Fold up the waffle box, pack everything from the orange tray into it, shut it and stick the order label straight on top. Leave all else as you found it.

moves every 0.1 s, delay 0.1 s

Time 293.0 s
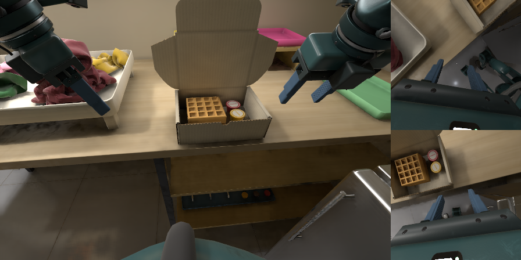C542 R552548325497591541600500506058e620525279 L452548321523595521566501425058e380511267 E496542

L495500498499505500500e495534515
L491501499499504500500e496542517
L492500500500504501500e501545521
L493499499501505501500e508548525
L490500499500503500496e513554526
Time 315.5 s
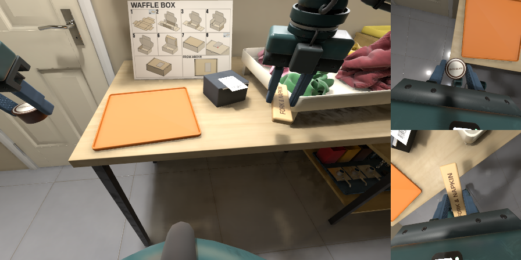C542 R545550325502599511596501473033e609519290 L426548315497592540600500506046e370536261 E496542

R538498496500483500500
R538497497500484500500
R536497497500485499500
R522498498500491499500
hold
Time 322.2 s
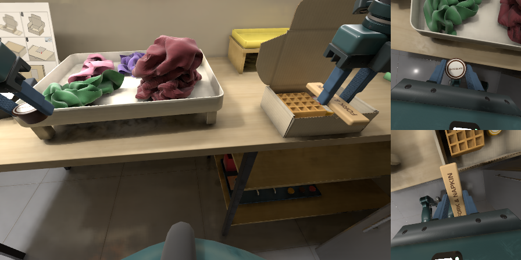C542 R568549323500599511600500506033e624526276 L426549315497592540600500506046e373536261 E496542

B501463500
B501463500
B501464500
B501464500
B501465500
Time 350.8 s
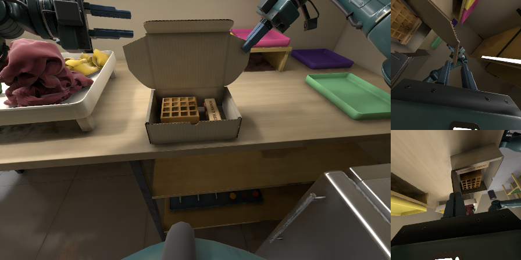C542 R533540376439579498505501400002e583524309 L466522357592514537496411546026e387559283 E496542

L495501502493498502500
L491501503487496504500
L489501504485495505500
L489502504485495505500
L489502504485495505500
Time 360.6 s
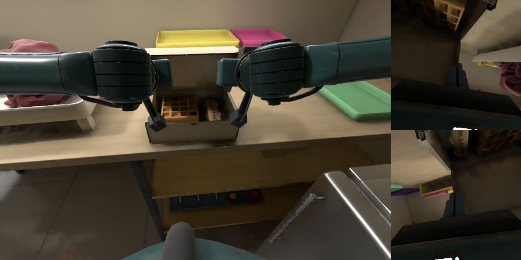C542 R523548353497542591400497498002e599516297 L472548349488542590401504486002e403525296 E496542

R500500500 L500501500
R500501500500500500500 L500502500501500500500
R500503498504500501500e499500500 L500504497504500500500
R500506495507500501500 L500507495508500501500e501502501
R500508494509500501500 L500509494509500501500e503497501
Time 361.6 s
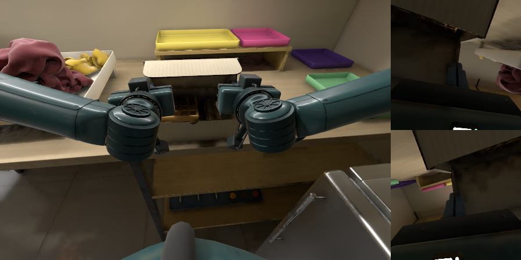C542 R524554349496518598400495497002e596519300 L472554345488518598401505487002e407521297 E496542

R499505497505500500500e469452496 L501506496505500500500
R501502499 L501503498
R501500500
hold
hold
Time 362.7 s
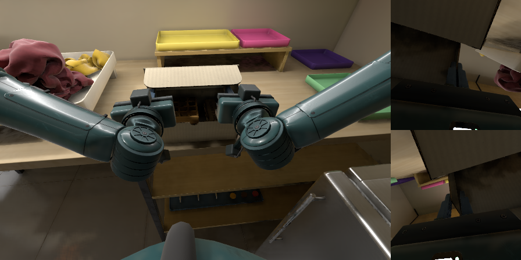C542 R524556348496514599400495497020e588506299 L472555344487513598401505487002e410520298 E496542

hold
hold
R500501501
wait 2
R500500500499500500500
R501501497495498498500
R501502494491497497500
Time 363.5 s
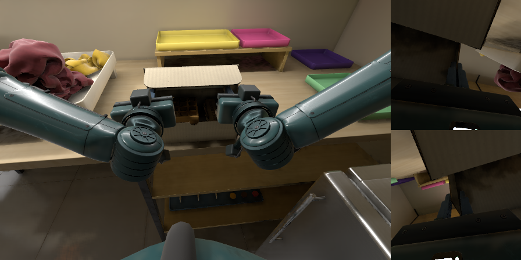C542 R524556349496515599400495497020e588506299 L472555344487513598401505487002e410520298 E496542

R501503493489496496500
R501504493488496496500
R502504492488499497500
R501504491489501499500e502490492
R501504491489502499500
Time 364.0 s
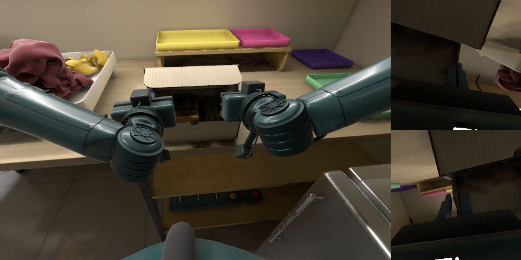C542 R525558344493536593400500493020e594502292 L472555344487513598401505487002e410520298 E496542

R502504490489502499500
R502504490489502500500
R503504491490503500497
R506502495493503500507
R511501499495503500504
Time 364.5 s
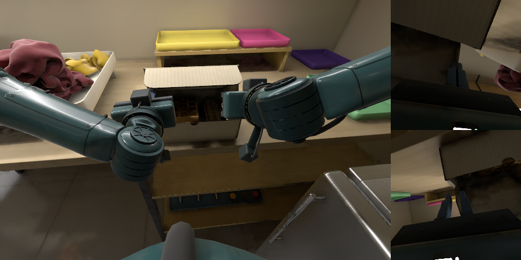C542 R526560339497553585400499497017e596499289 L472556344487513598401505487002e410520298 E496542

R513500501497504500500
R514501501497504499500e506498493
R514500501497504499500
R513499502497503500495
R510495506494499500500
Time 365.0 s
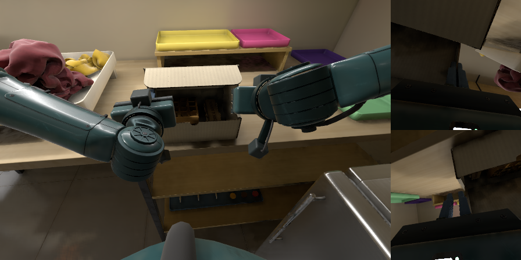C542 R532560339503558581400500503014e600499286 L472556344487513598401505487002e410520298 E496542

R507489511492495499500
R506487513491493500500
R506488513491493500492
R506487512491493500500
R504486512491492500500
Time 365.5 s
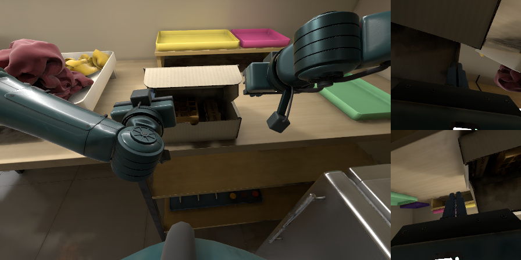C542 R537554345496571571400500494000e608502279 L472556344487513598401505487002e410520298 E496542

R500485511493489499500
R496484508494487498500
R494484507495486498500e498498500
R493484508495486498500
R493484508495486498500
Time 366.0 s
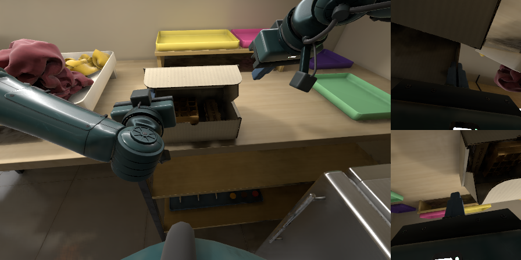C542 R536545350483579559404501472000e609502279 L472556344487513598401505487002e410520298 E496542

R493484507495486498500
R494484507495487498500
R493485508495487498500
R487490506496486498500
R482495504498485499500
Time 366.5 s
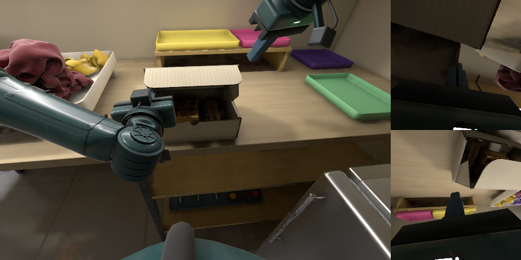C542 R532537354473585545414500448000e604501284 L472556344487513598401505487002e410520298 E496542

R481497503498485499500
R481497503498485498500
R480497503499485498500
R480498502499485499500
R481497503498486499500
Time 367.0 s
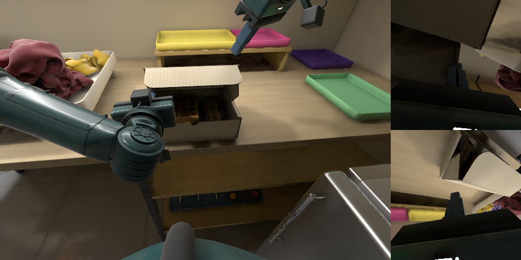C542 R521535356464587533433500426000e596502291 L472556344487513598401505487002e410520298 E496542

R481498503499486499500e482499511
R479503502499488499500
R479508501500491500500
R479510500500493500500
R478510500500493500500
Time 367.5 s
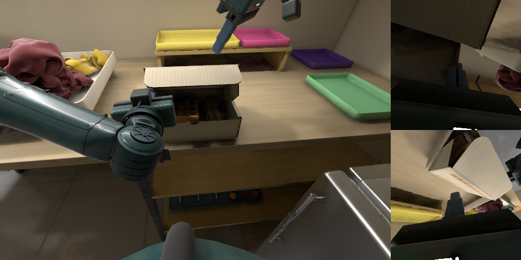C542 R511536357460589523450499414000e589503296 L472555344487513598401505487002e410520298 E496542

R478510500500493500500
R481510500500493500500
R489505500
R496502500
R500500500
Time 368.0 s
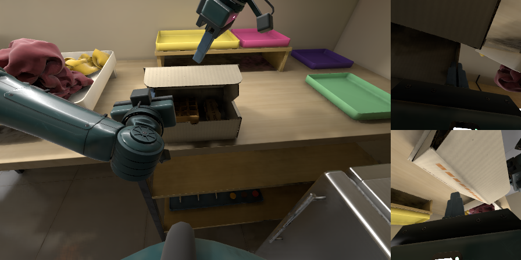C542 R501540357458589518460499408000e582505301 L472555344487513598401505487002e410520298 E496542

hold
hold
hold
R500502498501499500500
R500505495
R500506494
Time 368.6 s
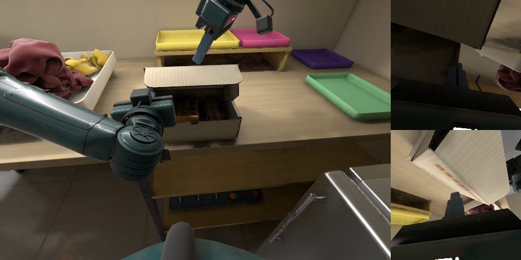C542 R501541356457589518461500408000e583505301 L472555344487513598401505487002e410520298 E496542

R500506494500500501500
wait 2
R500500500
hold
L500501501499500500522
hold
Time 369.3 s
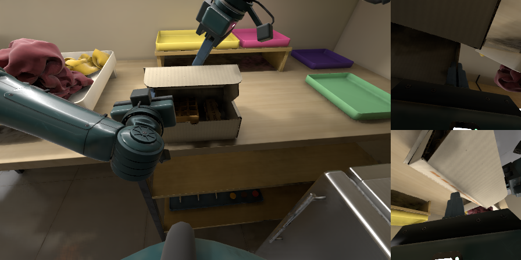C542 R501543354457588518461500408000e585506300 L472555344487513598401505487002e410520298 E496542

hold
hold
hold
hold
hold
hold
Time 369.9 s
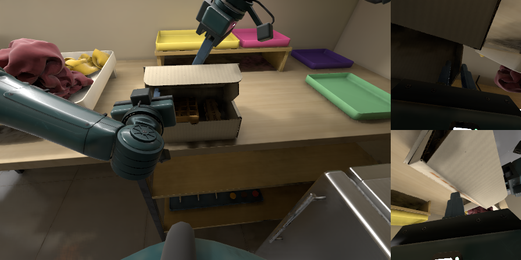C542 R501543354456588519461500408000e585505300 L472556344488514598401505487024e410520298 E496542

L500501496497501501500e500489496
L500502493493503502500e498480492
L500501492491504502500
L499502491490503502500
L500502488489502501500
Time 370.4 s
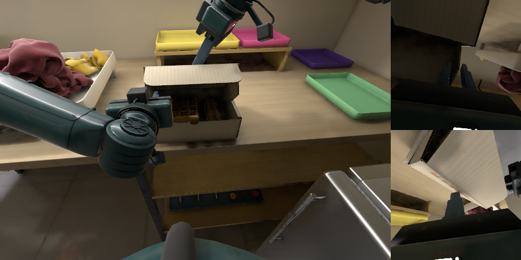C542 R501543354457588519461500408000e585505300 L472556341491525596400501491024e408514295 E496542

L502501484488501499500
L502501482488500499500e496492494
L502500482488500499494
L505497484491501499500
L509493485495503500492
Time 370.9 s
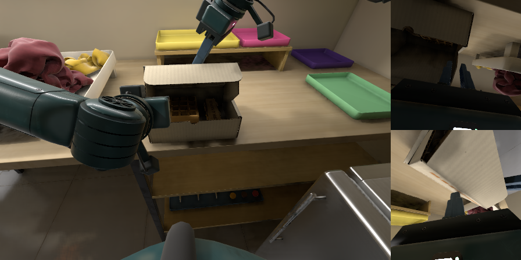C542 R501542354457588518461500408000e585505300 L474556331493545589400501492018e406510292 E496542

L511492484497503500500
L510492484497503500496
L511492485497503500500
L511491486498503500500e507489499
L511487491499504500500
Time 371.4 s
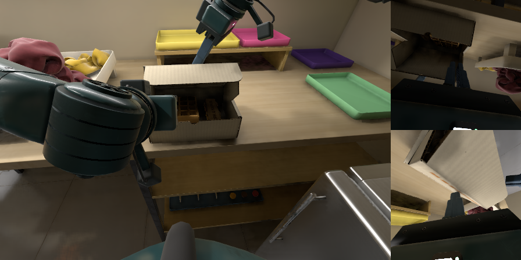C542 R501543354457588518461500408000e585505300 L479551323499550587400500498006e409506291 E496542

L512483497500504500494
L513481500500504499500
L514482500500505500500
L513481501501505500500
L513482501501505500500
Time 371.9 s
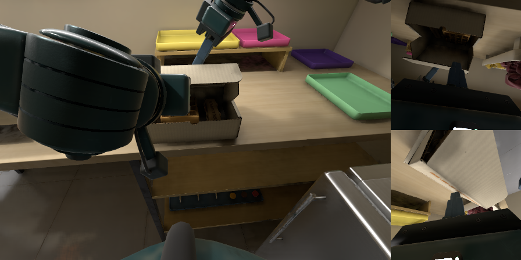C542 R501543354457588519461500408000e585505300 L486542322505550587400500506000e410503290 E496542

L513486506501505500500
L513490511501506499500
L513493514501507499500e498501500
L512493514502507500500
L509497513501505500500
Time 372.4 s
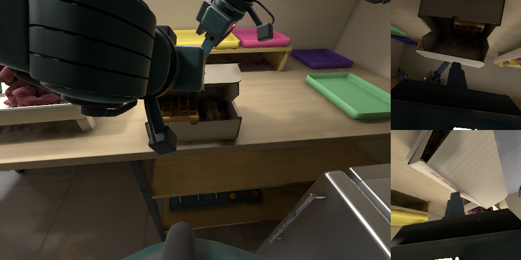C542 R501543354457588519461500408000e585506300 L494536327516547586402500519000e411502290 E496542

L505503512500503500500
L504504511500503500500
L503503510
L501502506
L500501502
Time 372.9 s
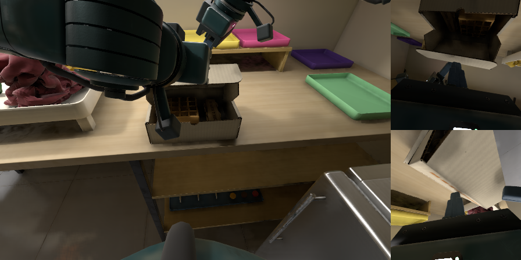C542 R501543354457588518461500408000e585506300 L496537333520548586403500522000e410505291 E496542

hold
L500500500
hold
L500500500500501500500
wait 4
R500502499 L500506501
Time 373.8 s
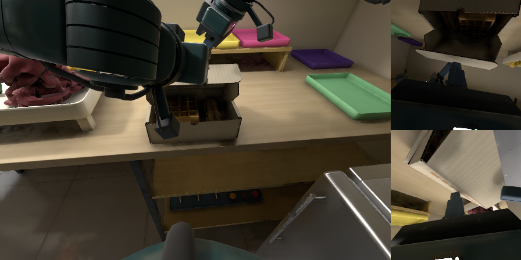C542 R501543354457588519461500408000e585506300 L496537333521548585403500523000e410505291 E496542

R500503498 L500512502
R500503497 L500513501
R500504497 L501512499
R500504497 L501514498
R500504496 L500515498
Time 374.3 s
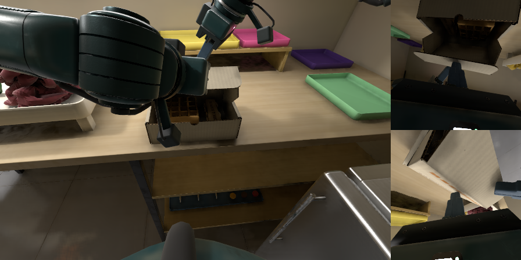C542 R501544353457588519461500408000e586506300 L496543333521548586403500523000e410508293 E496542

R500503497 L500515500
R501503497 L500514500e502504503
R501504497 L500514501
R501504496 L499513502
R500504496 L499514502
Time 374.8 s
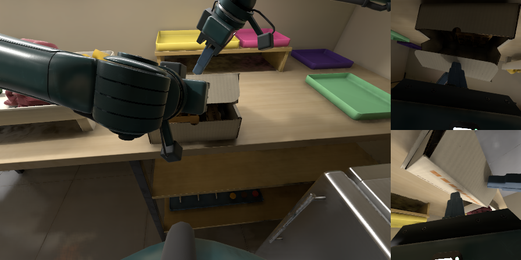C542 R501546351456588519461500408000e587506300 L496550333521547586403500523000e411511295 E496542

R500505496 L499513503
R500505496 L500512503
R501506496 L500512504
R501505497 L500510503
R500505497 L500509502
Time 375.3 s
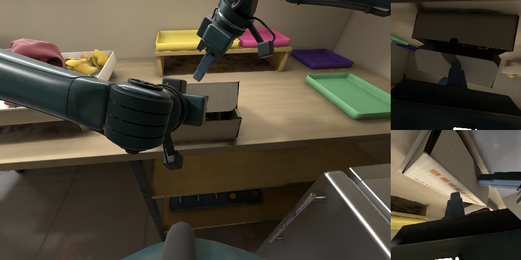C542 R501549349457588519461500408000e589507299 L496557334520548586403500523000e412515297 E496542

R500504497 L500508502
R500504497 L499507502e501501501
hold
R500501500
hold
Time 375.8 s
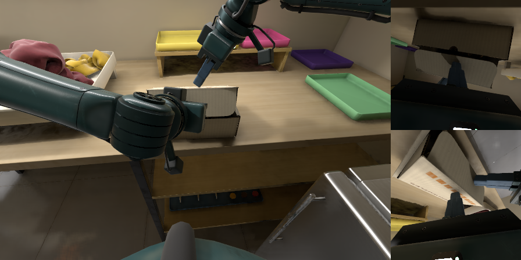C542 R501551347457588519461500408000e590507299 L495560335520548586403500523000e412516298 E496542

hold
L500500502
L500500504
L500499506
L500499506
L500498506
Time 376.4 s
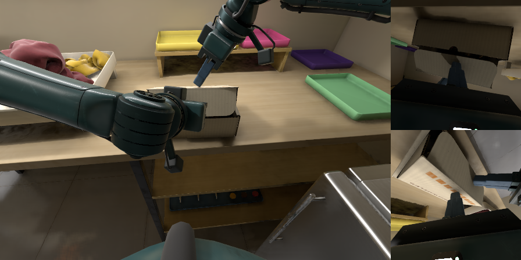C542 R501551348456588519461500408000e590507299 L496560336521548585403500523000e412517298 E496542

L500498506
hold
hold
L500499502
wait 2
L500500503
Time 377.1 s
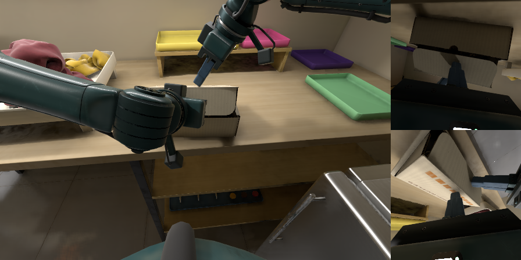C542 R501551348456588519461500408000e590507299 L495560337521548585403500523000e411517298 E496542

L500500504
L500500505
L499500505
L500500505
L500500505
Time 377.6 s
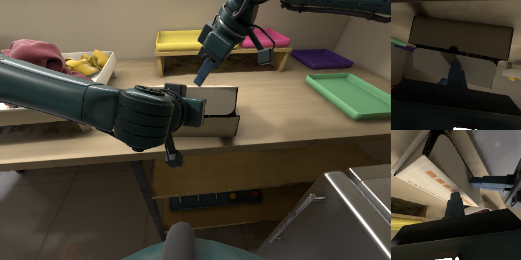C542 R501551348456588519461501408000e590507299 L495560338521548585403500523000e411517298 E496542

L500500504
hold
hold
L501499503
L502500505
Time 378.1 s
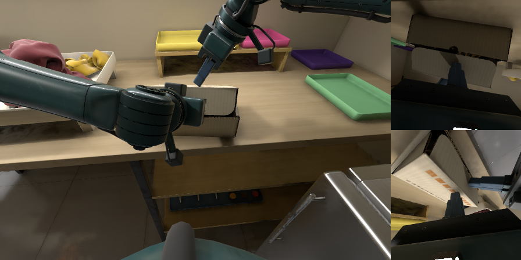C542 R501551348456588519461501408000e590507299 L495561339520548585403500523000e411518298 E496542

L502500505
L503500505
hold
L502499503501500499500
hold
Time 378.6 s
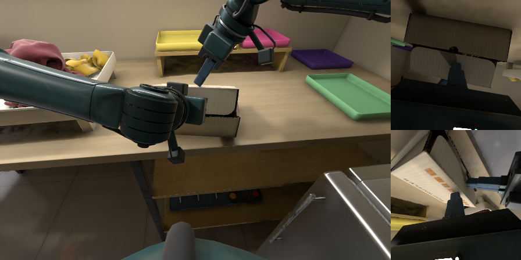C542 R501551348457588519461501408000e590507299 L496561341520548585403501523000e412518298 E496542

hold
R499503497 L501501501
R499506496 L501503500
R499507496 L501504500
R499506496 L501504500
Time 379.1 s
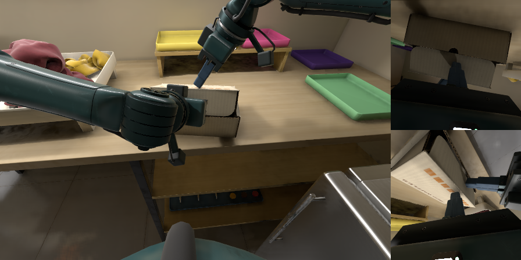C542 R501552347457588519461501408000e590508299 L496562340520548586403501523000e412519299 E496542

R499507496 L501505500
R499507496 L501505500
L501503501
hold
hold
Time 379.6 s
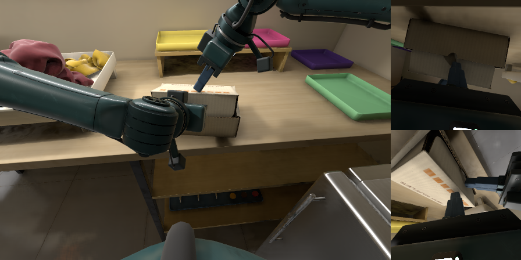C542 R501554346457588519461501408000e591508299 L496565340520547586403501523000e412521299 E496542

L501499499e502496499
L501499496
R500502499 L500498494
R500503499 L499498493
R500504498 L497496489
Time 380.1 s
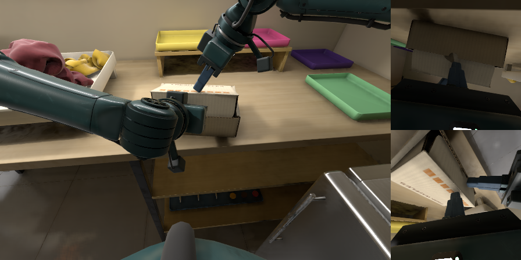C542 R501554346456588519461500408000e591508299 L496564338521547586403501523000e412519299 E496542

R500506498 L496494486
R500508497 L495491484
R500509497e500499499 L494490483
R500510497 L493490484
R500509498 L494492486e496490494
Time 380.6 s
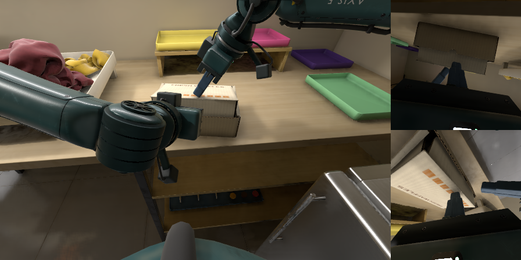C542 R501558345456588519461500408000e591508299 L493559329521547586403501523000e410516297 E496542

R500510498 L497495492
R500509498
hold
R500502499
hold
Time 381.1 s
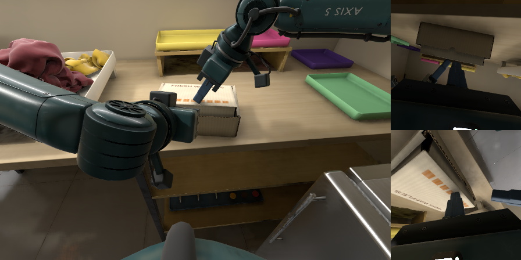C542 R501561344456588519461500408000e592509299 L492558327521547586403501523000e409514296 E496542

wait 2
R500504499
R500508499
R500510499
R500509499
R500508500
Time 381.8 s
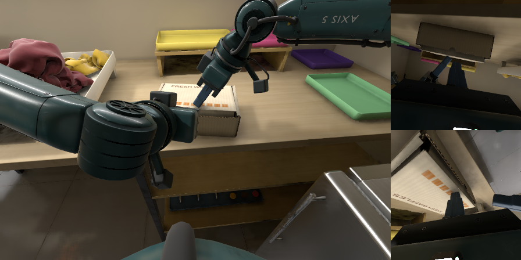C542 R501564344456588519461500408000e592510299 L492558327521547586403501523000e410514296 E496542

R499507500
R499506500 L499500500
R499505500
R499505500
hold
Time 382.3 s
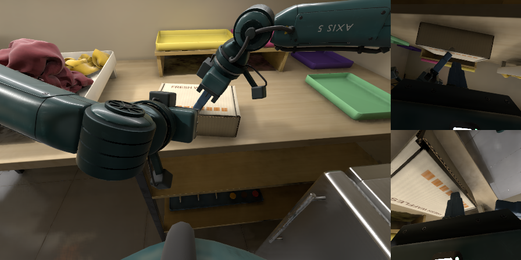C542 R501567343457588519461500408000e592512300 L492558327521547586403501523000e409514295 E496542

hold
R500501500
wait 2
R500498500
R500495500
R501491499
R503488498
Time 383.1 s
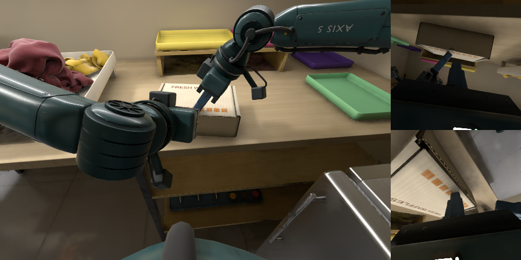C542 R501566343457588518461500408000e592511299 L492558327521547586403501523000e409514295 E496542

R508483495
R513479493
R518476490
R519478490
R512486493
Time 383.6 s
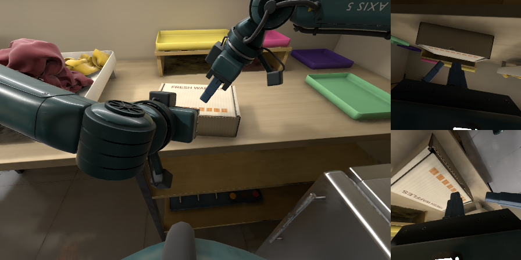C542 R507556339456588519461500408000e599509293 L492558327521547586403501523000e409514295 E496542

hold
hold
hold
hold
R499500499506500497500e498491496 L491497499498502501500
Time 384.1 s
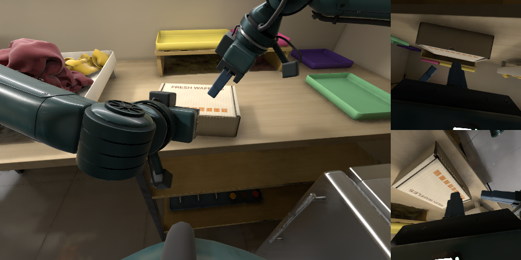C542 R509553338457588518461500408000e600508293 L492558327521547586403501523000e409514295 E496542

R498500498511500495514 L482494498496503502500
R496499497513500494507 L477492497495503502500
R497500498513500494500 L477492498495503502500
R497500498513499494500 L477492498495503502500
R497499498513499494504 L477492498495504502500
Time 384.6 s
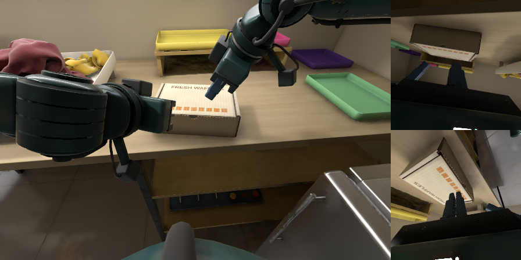C542 R508553337466586538463525411004e597502290 L480554326523555580404499529000e393514284 E496542

R497499498514500495500 L477492498494504502500
R497500498514500495504 L478492498495503502500e476501473
R498500498513500494500e489485496 L478492497495503502500
R498500498513500494500 L478492497495503502500
R497499498513500494500 L477492498495504502500
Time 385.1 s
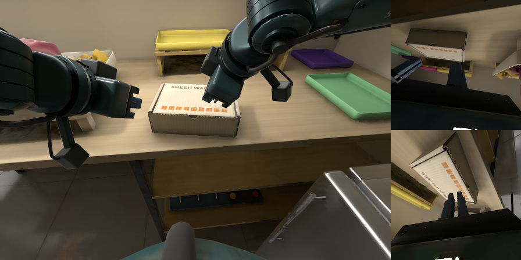C542 R506553336474576560467551421008e592495288 L468550324526564572406499535000e380516270 E496542

R497500498513500494504 L478493498495504502500
R497500498513500494500 L478493498495503502500
R496500498513500494500 L478493498495503502500
R495501498513500494500 L477493498495503502500
R494503497513500494503e475491503 L477493498495503502500
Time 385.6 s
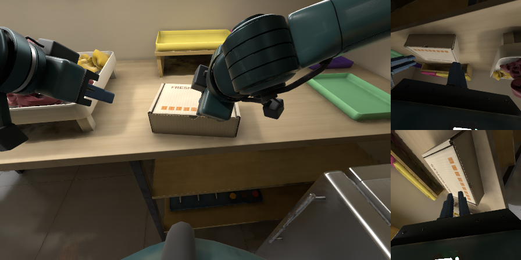C542 R504553335482562577475573436012e583490289 L455546323529571564409499541000e372521259 E496542

R493504497513500494500 L478492498495503502500
R492504498513500495500 L478492498494503502500
R492505498513500495500 L477493498494504503500
R492504498513500494503 L479493498495503502500
R492503498513500494500 L488496498497502501500
